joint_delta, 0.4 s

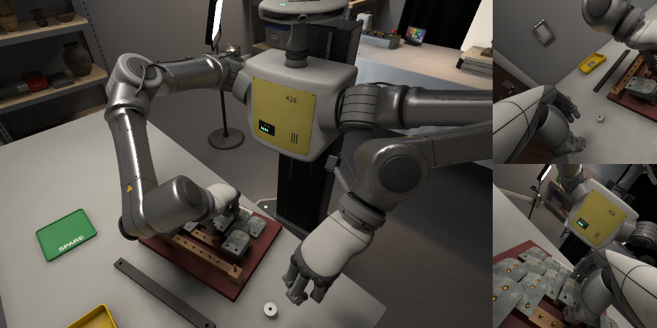R joints 109 20 -108 68 -25 96 46, 480 73 54, -10 -3 -99, -99 -13 11, 52, tips 13 17 134, 26 85 135, 7 85 135, -11 45 62. L joints 128 101 -122 139 77 -50 53, 527 330 127, 0 0 -100, -97 23 0, 35, tips 14 -25 134, 25 -76 135, 7 -77 135, -11 -43 71. Torso joints 557. Base. Camera 772 408 589, -58 -50 -64, -63 78 -4

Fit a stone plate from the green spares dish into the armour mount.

R497498499498499499499485t499508499i499497500m500496500r500500500 L500500500500500500500501t500500499i500500500m500500499r500500500 B500500500
